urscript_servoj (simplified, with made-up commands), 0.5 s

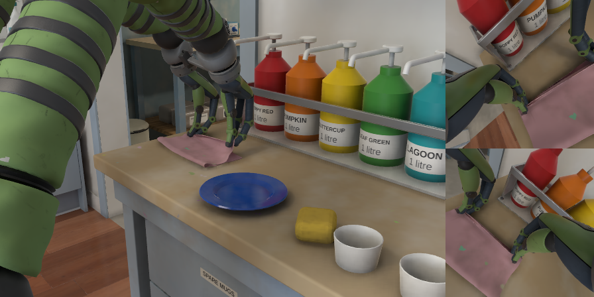R joints -48 52 -23 75 -18 38 35, 681 129 902, -10 -2 -99, 98 14 -11, 0, tips 15 29 146, 24 43 145, 6 43 144. L joints -15 36 -27 85 5 38 -24, 706 301 876, -23 5 -97, -95 20 24, 0, tips 15 -31 146, 24 -44 144, 7 -45 145. Torso joints 341. Camera 25 -624 1234, 60 72 -33, 77 -64 -1
right: servoj([-0.8464, 0.9157, -0.4084, 1.3142, -0.3128, 0.6709, 0.6179])
right: rq_move(255)
right: set_thumb([0.015, 0.029, 0.146])
right: set_index([0.024, 0.043, 0.145])
right: set_middle([0.006, 0.043, 0.144])
left: servoj([-0.2556, 0.6237, -0.4677, 1.4798, 0.0915, 0.6614, -0.4177])
left: rq_move(255)
left: set_thumb([0.015, -0.031, 0.146])
left: set_index([0.024, -0.044, 0.144])
left: set_middle([0.007, -0.045, 0.145])
set_torso([0.341])

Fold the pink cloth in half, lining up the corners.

right: set_thumb([0.015, 0.032, 0.146])
right: set_index([0.023, 0.040, 0.143])
right: set_middle([0.006, 0.042, 0.143])
left: servoj([-0.2613, 0.6134, -0.4716, 1.4926, 0.0870, 0.6620, -0.4154])
left: set_thumb([0.015, -0.034, 0.146])
left: set_index([0.023, -0.044, 0.143])
left: set_middle([0.006, -0.043, 0.143])
